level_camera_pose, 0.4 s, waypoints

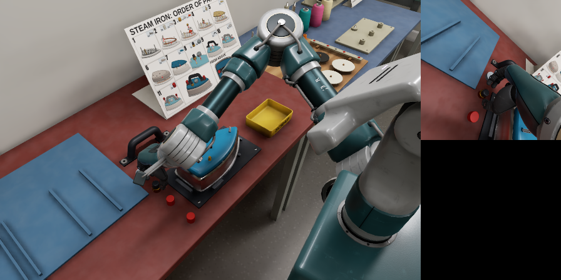R -141 665 489, 0 100 0, -73 0 68, 36, tips 15 21 124, 23 72 125, 7 72 125, -10 40 66, -21 39 59. Base. Camera 707, 0 72 69, 100 0 0
R465666372500600500427500568036t500500500i500500500m500500500r500500500l500500500 B500500500

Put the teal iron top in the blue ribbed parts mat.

R466649373500600500426500567036m500501500l501500499
